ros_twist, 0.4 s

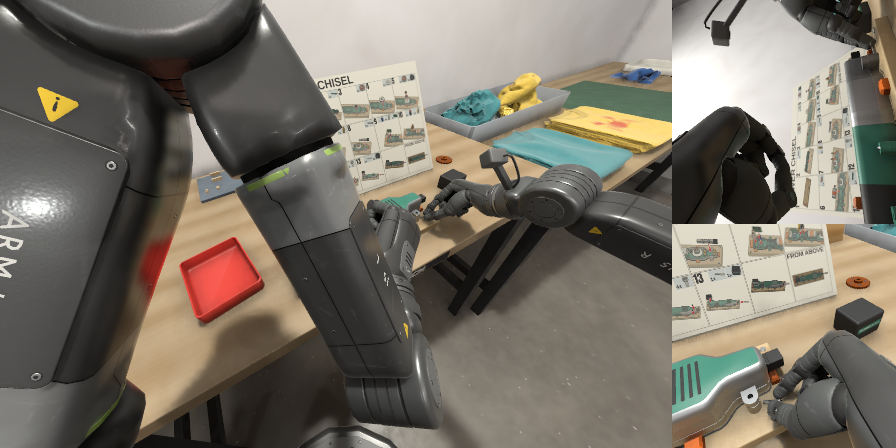R 606 -16 32, -9 64 -77, 99 13 0, 0, tips 16 38 124, 16 55 126, 7 43 71, -10 40 63, -22 40 57. L 443 94 132, 65 73 -21, -73 53 -43, 0, tips 17 -42 106, 19 -49 107, 7 -44 67, -10 -41 60, -21 -40 55. Base. Head 20 33. Camera 174 29 387, 67 29 -69, 34 -94 -7

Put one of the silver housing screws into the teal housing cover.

right_twist: {linear: {x: -0.014, y: 0.000, z: -0.003}, angular: {x: 0.00, y: 0.02, z: -0.67}}
right_gripper: {position: 0.000}
right_thumb: {thumb_x: 0.000, thumb_y: 0.000, thumb_z: 0.000}
right_index: {index_x: 0.000, index_y: 0.000, index_z: 0.000}
right_middle: {middle_x: 0.000, middle_y: 0.000, middle_z: 0.000}
right_ring: {ring_x: 0.000, ring_y: 0.000, ring_z: 0.000}
right_little: {little_x: 0.000, little_y: 0.000, little_z: -0.004}
left_twist: {linear: {x: 0.000, y: 0.000, z: 0.000}, angular: {x: 0.00, y: 0.00, z: 0.00}}
left_gripper: {position: 0.000}
left_thumb: {thumb_x: 0.000, thumb_y: 0.000, thumb_z: 0.000}
left_index: {index_x: 0.000, index_y: 0.000, index_z: 0.000}
left_middle: {middle_x: 0.000, middle_y: 0.000, middle_z: 0.000}
left_ring: {ring_x: 0.000, ring_y: 0.000, ring_z: 0.000}
left_little: {little_x: 0.000, little_y: 0.000, little_z: 0.000}
cmd_vel: {linear: {x: 0.000, y: 0.000}, angular: {z: 0.000}}
head: {pan: 0.00, tilt: 0.00}
